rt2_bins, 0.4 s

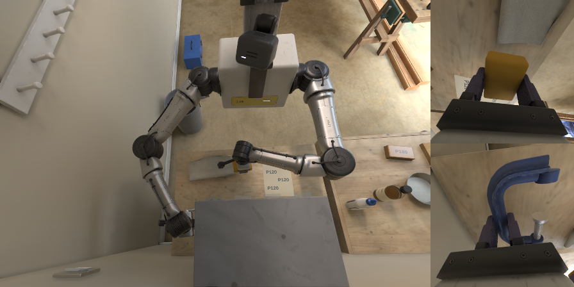R 632 -291 84, 0 0 -100, -99 -16 0, 22. L 353 -54 104, 0 1 -100, -99 -14 0, 60. Base. Camera 633 -69 1019, -39 -12 -91, -4 99 -11

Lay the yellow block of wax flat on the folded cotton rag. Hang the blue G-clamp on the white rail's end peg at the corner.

0 128 128 128 128 128 128 255 123 53 123 128 129 134 120 128 128 128
